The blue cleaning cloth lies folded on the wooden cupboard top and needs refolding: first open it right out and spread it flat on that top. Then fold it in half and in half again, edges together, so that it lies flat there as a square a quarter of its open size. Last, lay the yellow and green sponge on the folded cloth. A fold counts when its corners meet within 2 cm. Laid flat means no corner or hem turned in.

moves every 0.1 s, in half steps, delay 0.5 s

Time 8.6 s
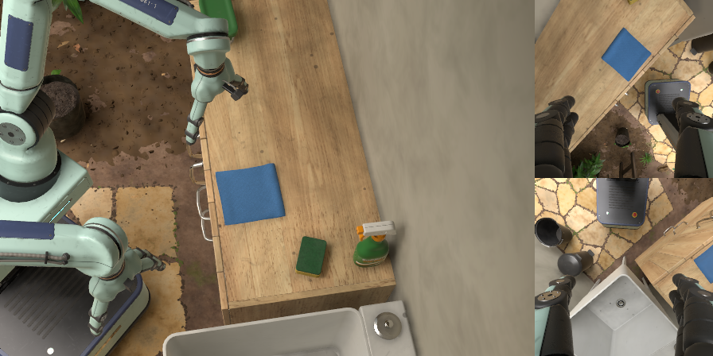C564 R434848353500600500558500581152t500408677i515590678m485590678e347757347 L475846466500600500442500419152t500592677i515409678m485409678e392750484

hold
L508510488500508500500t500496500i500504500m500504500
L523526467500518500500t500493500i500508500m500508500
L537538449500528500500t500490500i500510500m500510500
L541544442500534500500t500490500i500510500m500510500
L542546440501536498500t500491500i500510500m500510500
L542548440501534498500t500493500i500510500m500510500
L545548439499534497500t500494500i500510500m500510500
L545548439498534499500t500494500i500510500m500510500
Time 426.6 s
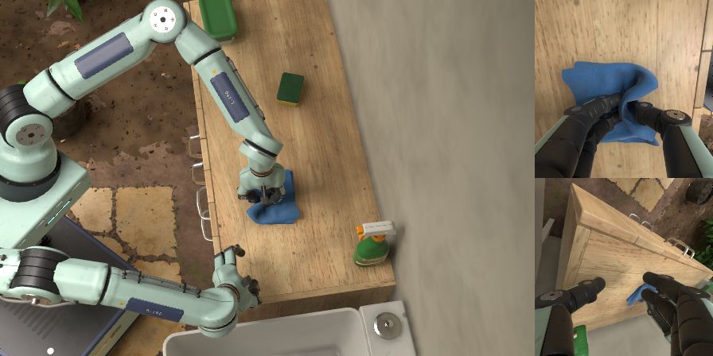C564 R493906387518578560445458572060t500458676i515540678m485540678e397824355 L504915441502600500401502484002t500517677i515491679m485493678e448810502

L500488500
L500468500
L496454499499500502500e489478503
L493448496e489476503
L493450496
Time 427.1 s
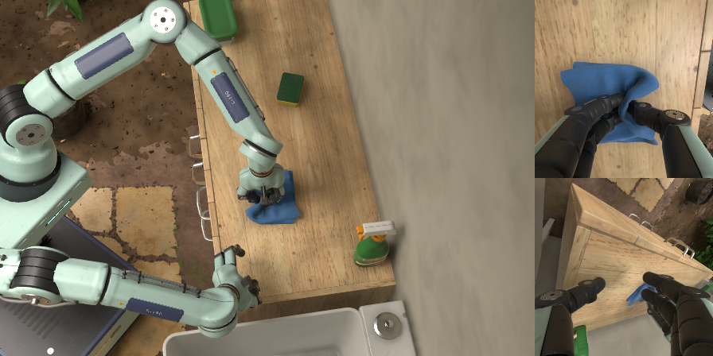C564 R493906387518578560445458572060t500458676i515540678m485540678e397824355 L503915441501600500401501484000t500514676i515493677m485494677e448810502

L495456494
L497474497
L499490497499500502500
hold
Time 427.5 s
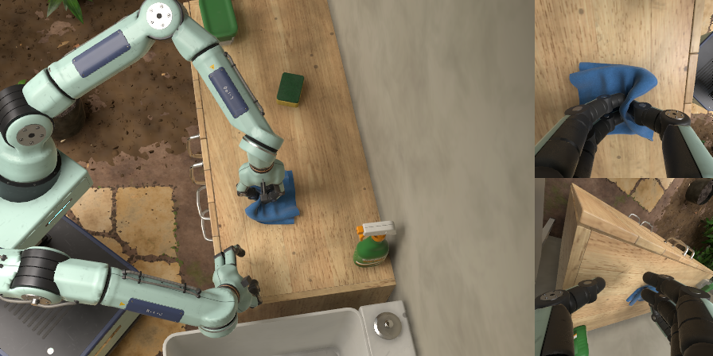C564 R493906387518578560445458572060t500458676i515540678m485540678e397824355 L503907441500600500401500484000t500514676i515494677m485495677e446806502

L500500500
hold
hold
hold
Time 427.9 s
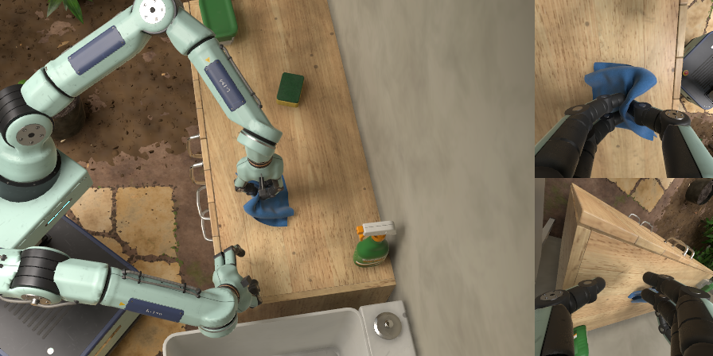C564 R493906387518578560445458572060t500458676i515540678m485540678e397824355 L502901440500600500401500484000t500514676i515494677m485495677e444802501

L480492496500500508500
L457484491498500514500
L441478488498500520500
L433476487497500524500e494494505
L430478484496500526500e496500507
L427482485495500528500
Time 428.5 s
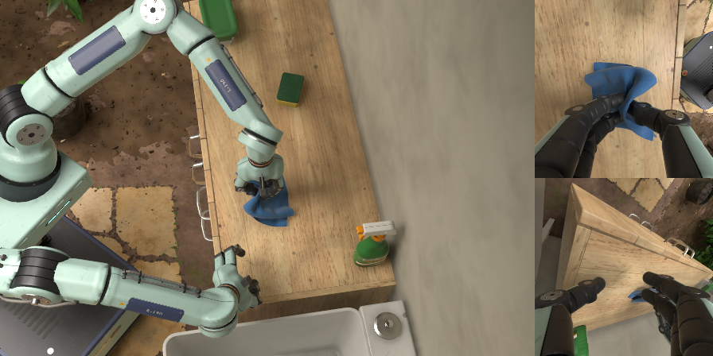C564 R493906387518578559445458572060t500458676i515540678m485540678e397824355 L502901440499600500401499484000t500514676i515494677m485495677e444802501

L427486485495500528500
L425490485496500526500
L425494487496500526500
L425496487495500528500e501514511
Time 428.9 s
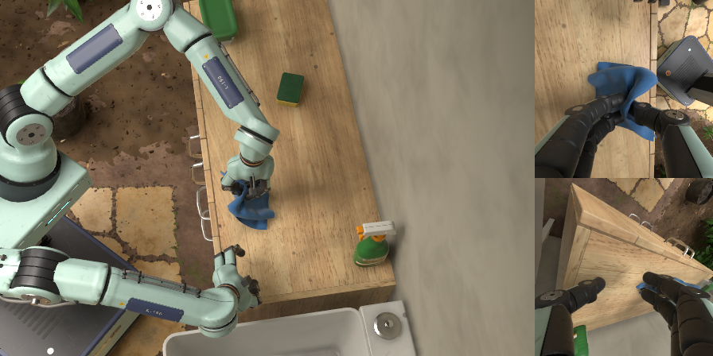C564 R493906387518578560445458572060t500458676i515540678m485540678e397824355 L489896437485599497403484484000t500514676i515494677m485495677e443799502

L426498487495500528500e505522512
L428504488495500528500
L437522488497500524500
L449540490496500518500
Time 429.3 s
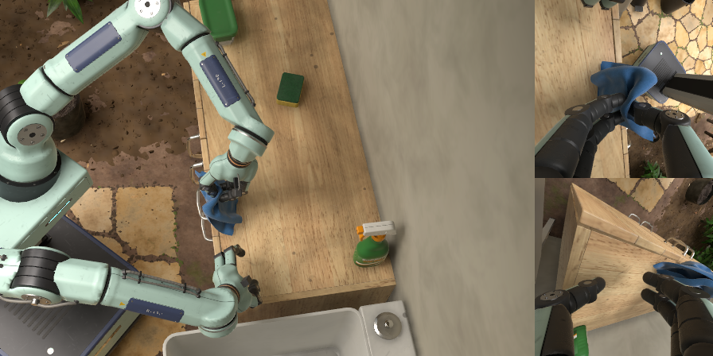C564 R493906387518578560445458572060t500458676i515540678m485540678e397824355 L473893434467594495407466485000t500514676i515494677m485495677e442799503

L470548495499500510500
L485544500
L496526499e506524506
Le502514507
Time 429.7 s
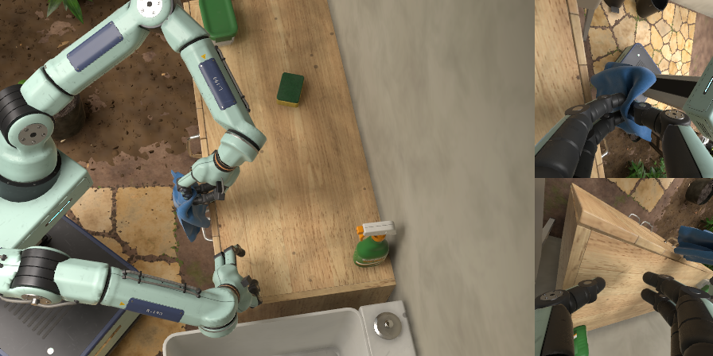C564 R493906387518578560445458572060t500458676i515540678m485540678e397824355 L457894432450586492415449486000t500514676i515494677m485495677e443804505

hold
hold
L500500500
hold
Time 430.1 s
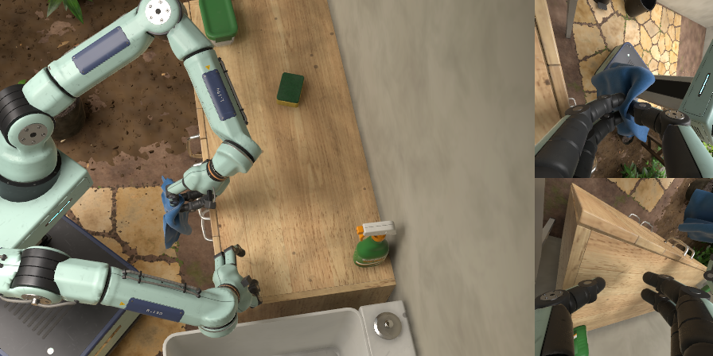C564 R493906387518578559445458572060t500458676i515540678m485540678e397824355 L451903431444583492419444486000t500514676i515495677m485495677e446811506

hold
hold
hold
hold
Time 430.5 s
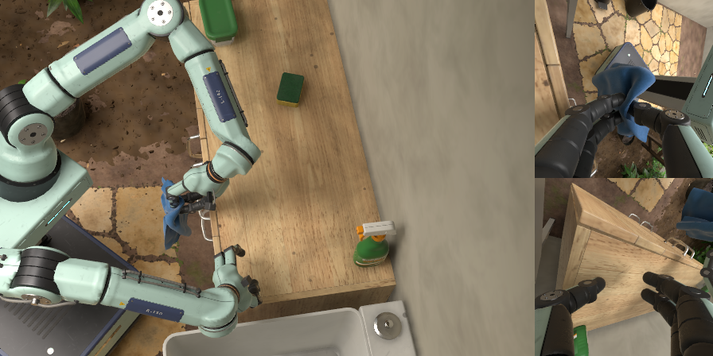C564 R493906387518578560445458572060t500458676i515540678m485540678e397824355 L451903431445583491418444486000t500514676i515495677m485495677e446811506

hold
hold
hold
hold
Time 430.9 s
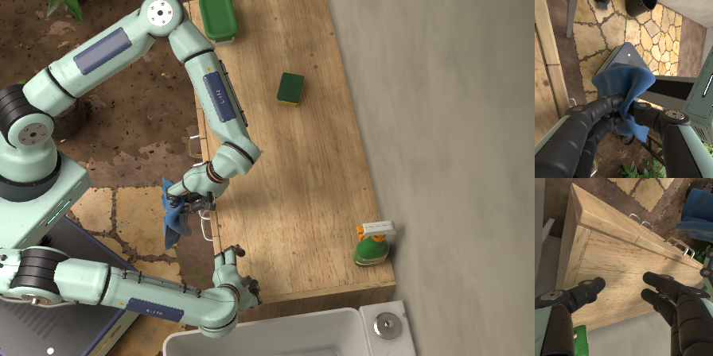C564 R493906387518578560445458572060t500458676i515540678m485540678e397824355 L451903431445583491418444486000t500514676i515495677m485495677e446811506

hold
hold
hold
hold
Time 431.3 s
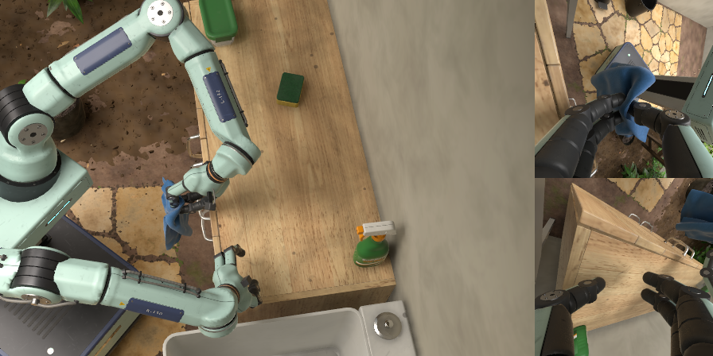C564 R493906387518578560445458572060t500458676i515540678m485540678e397824355 L451903431445583491418444486000t500514676i515495677m485495677e446811506

hold
hold
hold
hold
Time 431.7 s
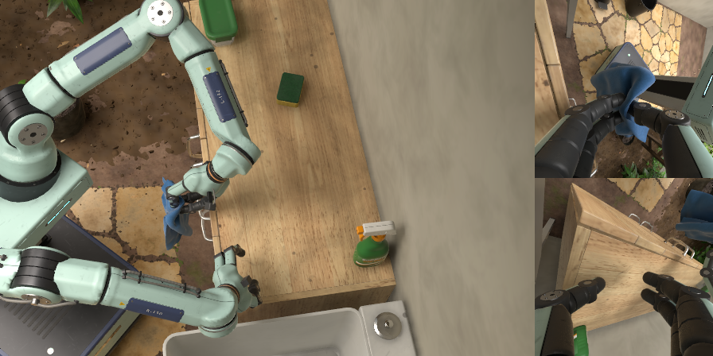C564 R493906387518578559445458572060t500458676i515540678m485540678e397824355 L451903431445583491418444486000t500514676i515495677m485495677e446811506

hold
hold
hold
hold
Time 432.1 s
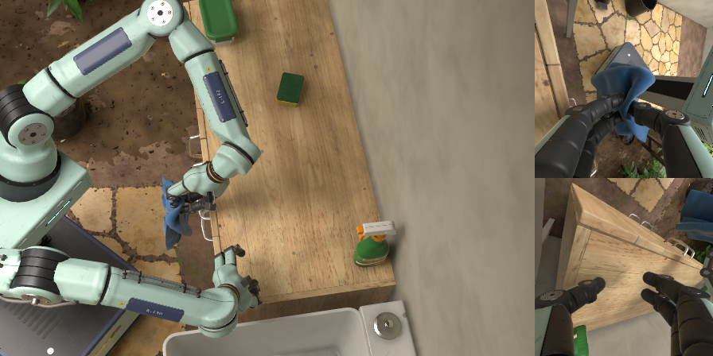C564 R493906387518578560445458572060t500458676i515540678m485540678e397824355 L451903431445583491418444486000t500514676i515495677m485495677e446811506

hold
hold
hold
hold
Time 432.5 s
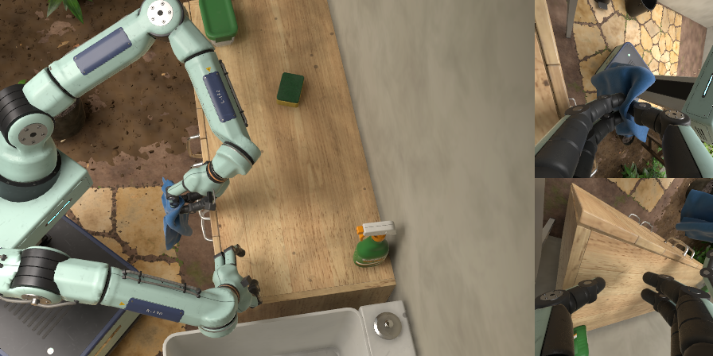C564 R493906387518578559445458572060t500458676i515540678m485540678e397824355 L451903431445583491418444486000t500514676i515494677m485495677e446811506

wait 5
L516506503
L534512506
L544516508498500499500
L546516506499500497500
L546516508
L546514508501500496500
L546512506
L548510509
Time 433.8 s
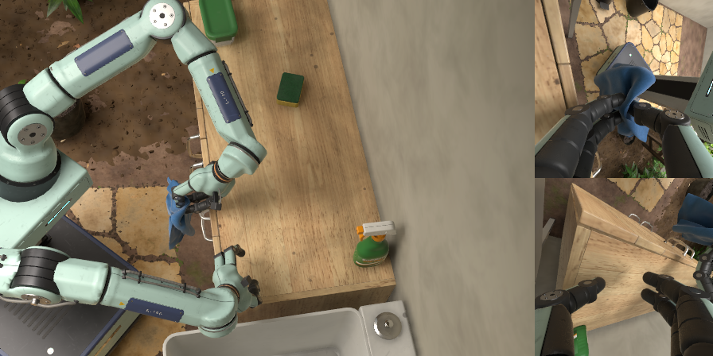C564 R493906387518578559445458572060t500458676i515540678m485540678e397824355 L457905432445583491418444487000t500514676i515494677m485495677e448813504

L548508509501500498500e511516485
L549506509e511518487
L548504507501500496500
L548504507
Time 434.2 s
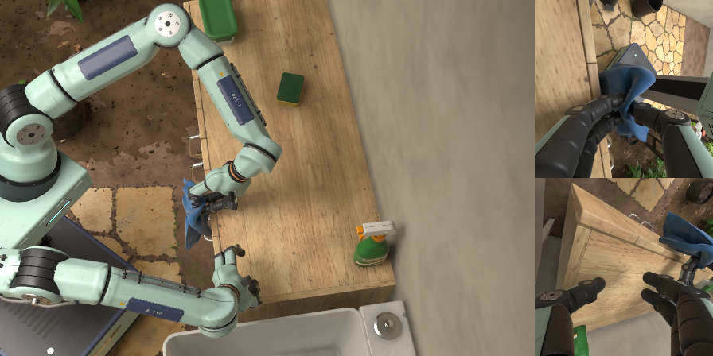C564 R493906387518578559445458572060t500458676i515540678m485540678e397824355 L467908434446584491418445486000t500514676i515494677m485495677e450816501

L546504508
L542504507499500497500
L526504504
hold
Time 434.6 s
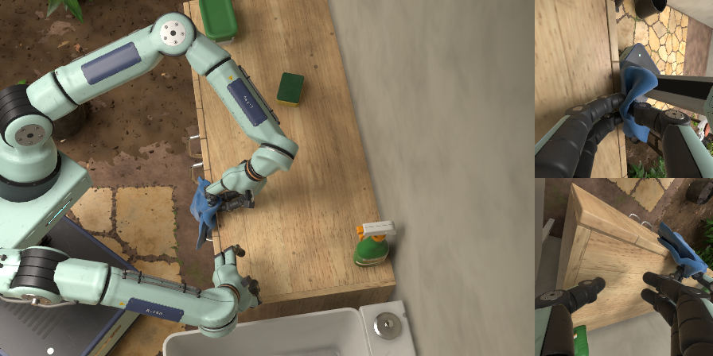C564 R493906387518578559445458572060t500458676i515540678m485540678e397824355 L477910435447584491417446486000t500514676i515494677m485495677e453819497

hold
hold
hold
hold
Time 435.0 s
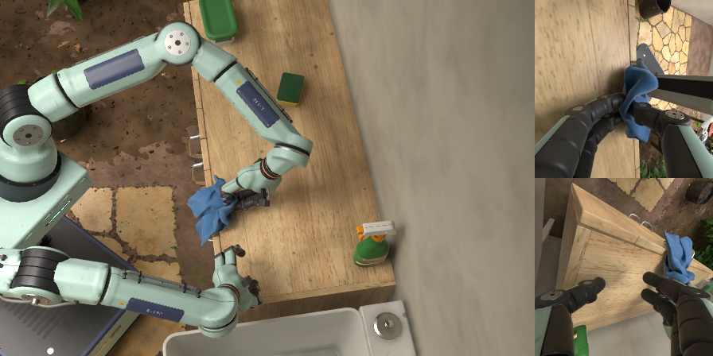C564 R493906387518578559445458572060t500458676i515540678m485540678e397824355 L486911437448585491416447486000t500514676i515494677m485495677e455821493

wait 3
L518502504
L536504507501500503500
L544506508501500504500
L544506506501500504500
L544504506499500504500
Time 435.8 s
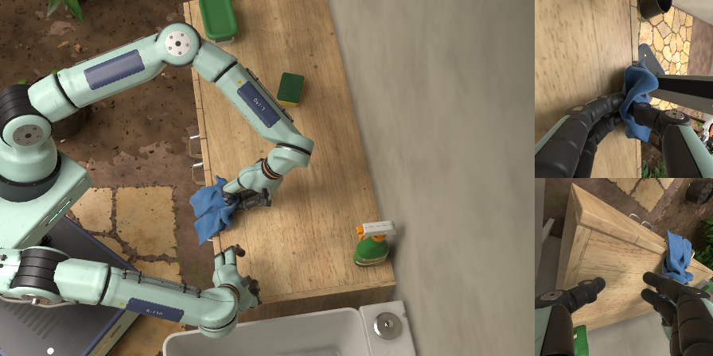C564 R493906387518578560445458572060t500458676i515540678m485540678e397824355 L486911437448585491416447486000t500514676i515494677m485495677e455821493

L546504506
L546506508501500503500
L546506508501500504500
L542504507
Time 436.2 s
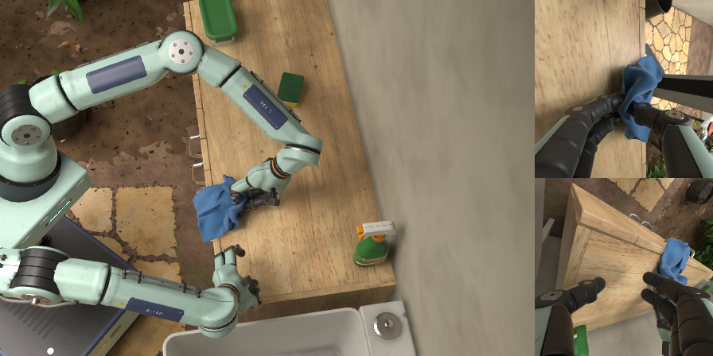C564 R493906387518578559445458572060t500458676i515540678m485540678e397824355 L493912438446584491417446486000t500514676i515494677m485495677e458825486

L536504505501500503500
L522502503
hold
hold
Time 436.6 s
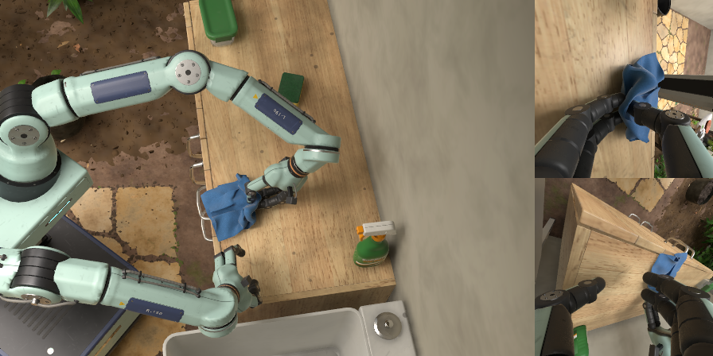C564 R493906387518578559445458572060t500458676i515540678m485540678e397824355 L502913440444582490419443486000t500514676i515494677m485495677e462831475

hold
hold
hold
L500498500t500477488i500514493m500515492
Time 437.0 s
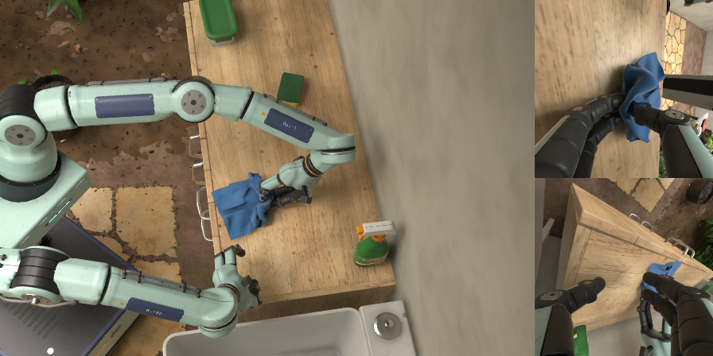C564 R493906387518578559445458572060t500458676i515540678m485540678e397824355 L509913440443581490420442486000t500514676i515494677m485495677e464837466

L500496500t500491496i500501498m500501498
Lt500498500i500495501m500494501
L498496499t500504500i500490501m500489501
Lt500508501i500487501m500487501
hold
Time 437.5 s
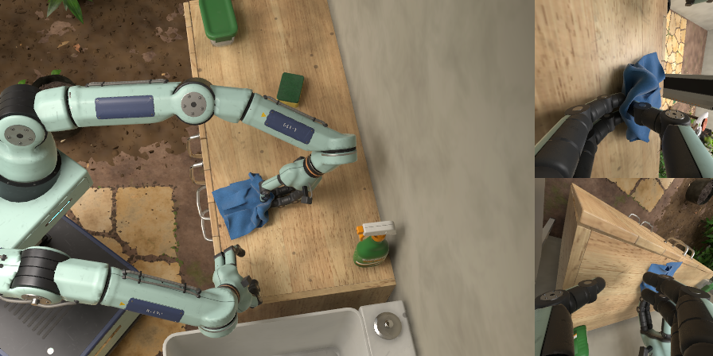C564 R493906387518578560445458572060t500458676i515540678m485540678e397824355 L509913441443582491420442486000t500514676i515494677m485495677e464837466

Lt500503500i500496500m500496500
hold
Lt500502500i500499500m500499500
L500498500t500503500m500498500
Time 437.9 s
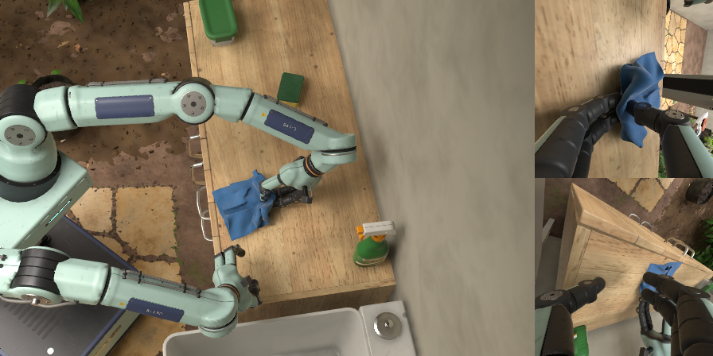C564 R493906387518578560445458572060t500458676i515540678m485540678e397824355 L509912440443582491420442486010t500517676i515485678m485485678e464836467

L502498501
L508498502500500494500t500504500i500496500m500496500
L516498503502500488500t500504500i500496500m500496500
L522496505502502486500i500496500
L522496503502502486500
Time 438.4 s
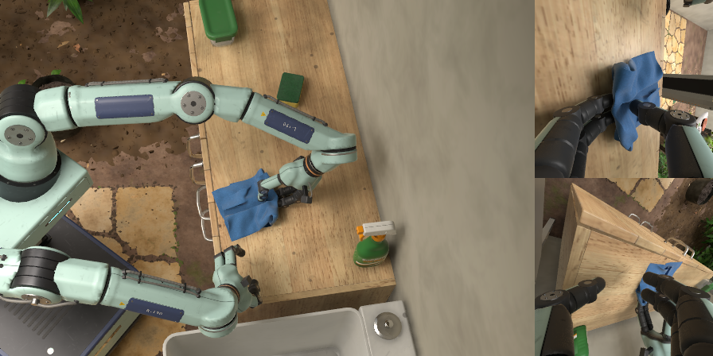C564 R493906387518578560445458572060t500458676i515540678m485540678e397824355 L509912440443582491420442486020t500522677i515479678m485479678e464836467

L522498503503500484500
L524496503503500484500
L522496503501500484500
L522498503500500485500e495490522
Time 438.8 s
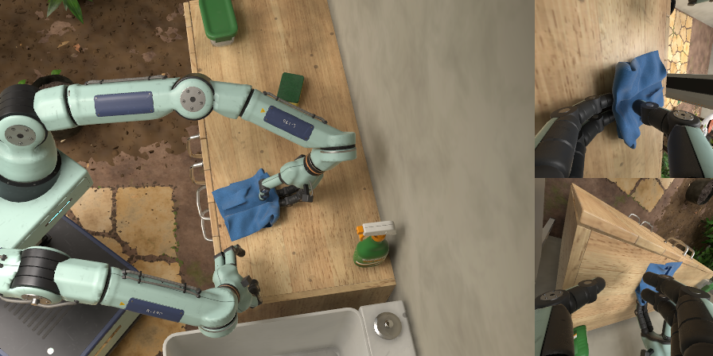C564 R493906387518578559445458572060t500458676i515540678m485540678e397824355 L512912441448585492416448486028t500526677i515475678m485475678e463834468

L522498505502500486500e493492521
L522498505502500486500
L514498502501500490500
hold
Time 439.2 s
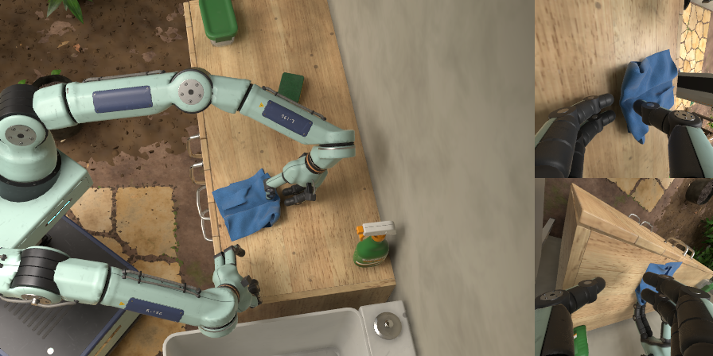C564 R493906387518578560445458572060t500458676i515540678m485540678e397824355 L517912442458590493411457485029t500527677i515474678m485475678e463830471

hold
hold
L504502499503500490500
L510502501504500480500
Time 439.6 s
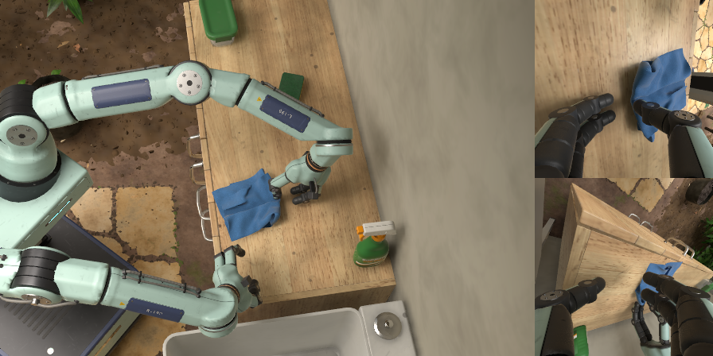C564 R493906387518578560445458572060t500458676i515540678m485540678e397824355 L521912443466594495407466485029t500527677i515474678m485475678e462829474

L510502501503500476500
L508502500503498476500
L508502500503498476500
L508502502503500476500
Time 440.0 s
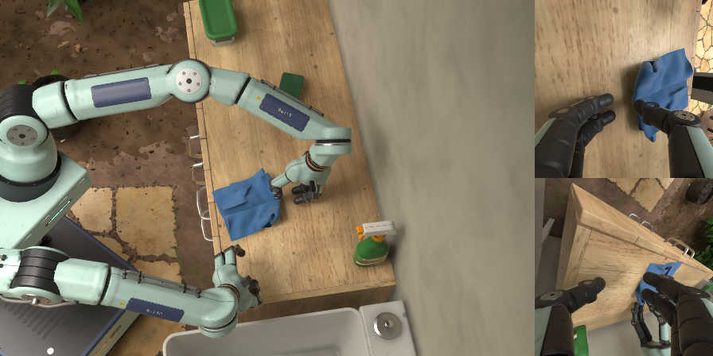C564 R493906387518578560445458572060t500458676i515540678m485540678e397824355 L522912443469595495406468485029t500527677i515474678m485475678e462828476

L508502502503500476500
L506504502503500478500
L506504500502500482500
L504506499500500485500
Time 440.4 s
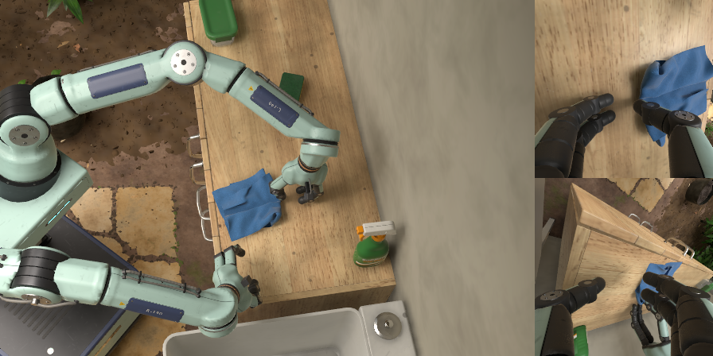C564 R493906387518578560445458572060t500458676i515540678m485540678e397824355 L524913443485599498403485483029t500527677i515474678m485475678e458822485

L502504501501500490500
L502502501
hold
hold
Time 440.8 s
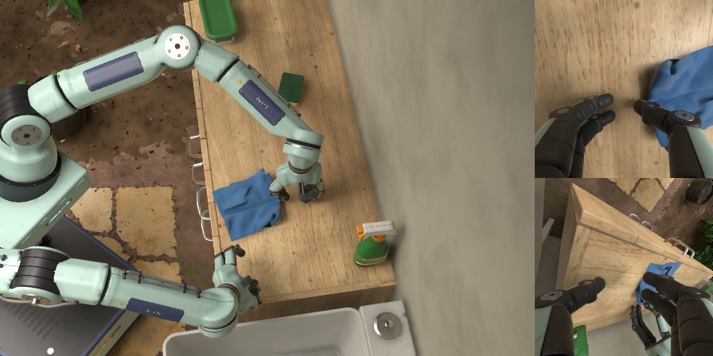C564 R493906387518578560445458572060t500458676i515540678m485540678e397824355 L526914443501600501401501483029t500527677i515474678m485475678e455817491

hold
hold
L504472501t500504500i500497500m500496500e497494503
L508448502500502500500t500507500i500493500m500493500
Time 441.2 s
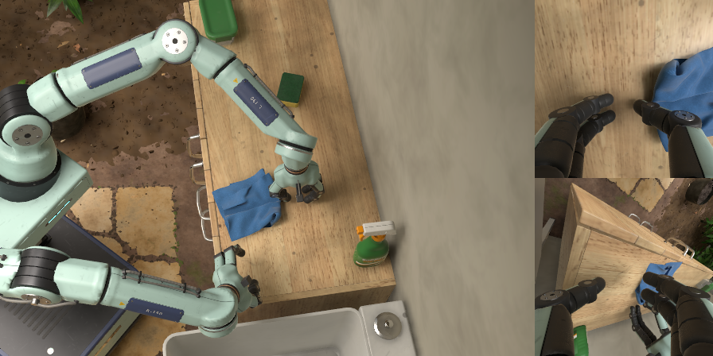C564 R493906387518578560445458572060t500458676i515540678m485540678e397824355 L527914443506600501402506483029t500527677i515474678m485475678e454816492

L508440502500510500500t500510500i500490500m500490500
L500452500500520500500t500511500i500489500m500489500
L496464499502530501500t500511500i500489500m500489500
L494472500502536501500t500511500i500489500m500489500
L490478499501536503500t500511500i500489500m500489500
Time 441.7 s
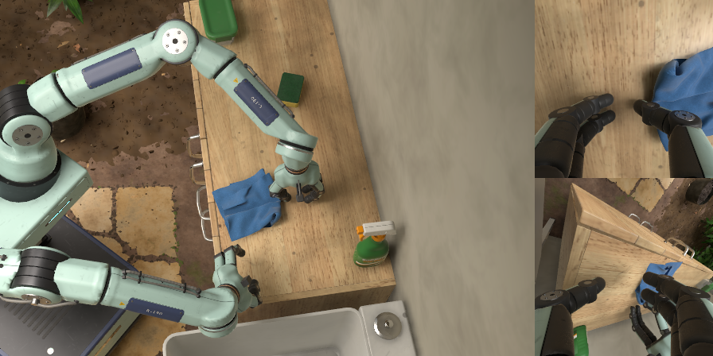C564 R493906387518578559445458572060t500458676i515540678m485540678e397824355 L527911443506600501402506484033t500529677i515473678m485473678e454815492

L487482500501536503500t500511500i500489500m500489500
L485484500501536503500
L484486499500536500500e492492512
L482490498500536500500e493496515
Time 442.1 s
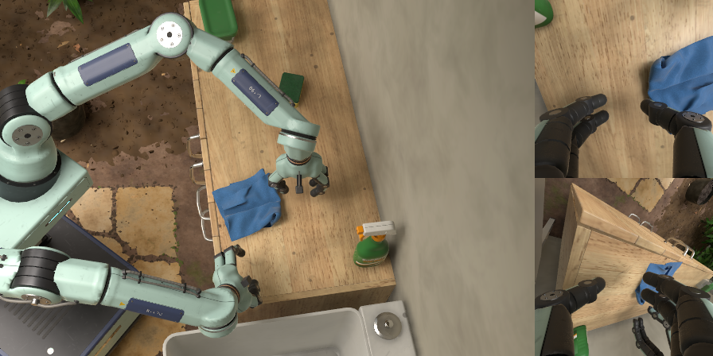C564 R493906387518578560445458572060t500458676i515540678m485540678e397824355 L527901444506600501400506500060t500542677i515460678m485460678e452809492

L479494500501536503500
L476496497501536503500
L474498496501536503500
L476498497501536503500
